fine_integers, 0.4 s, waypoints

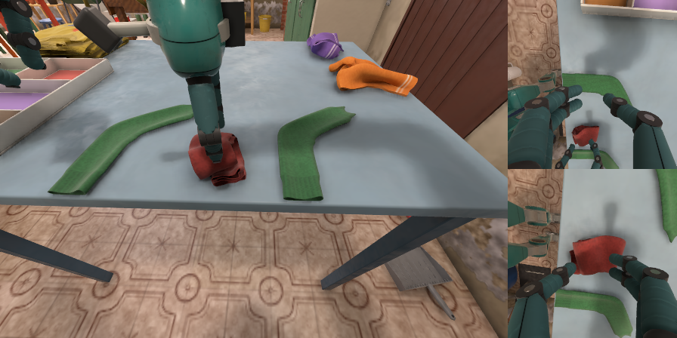R 382 55 61, 3 1 -100, 97 22 3, 48, tips 0 -33 146, 12 32 147, -12 32 147. L 410 272 138, 1 0 -100, 100 -3 1, 30, tips 0 24 146, 12 -23 147, -12 -22 147. Base. Head 0 49. Camera 186 0 213, 66 0 -75, 0 -100 0
38165,5467,6063,19502,24401,441,4777,0,-3264,14575,1151,3212,14689,-1152,3233,14691,40970,27245,13805,22519,21857,100,2984,0,2441,14569,1152,-2267,14684,-1151,-2239,14692,0,0,0,-17,8517

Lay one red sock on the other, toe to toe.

35804,4869,5710,18637,24065,1852,3627,0,-2682,14575,1152,2619,14678,-1151,2640,14681,40963,27234,13809,22519,21858,102,3022,0,2414,14533,1151,-2307,14703,-1152,-2258,14683,1,7,0,-17,8526
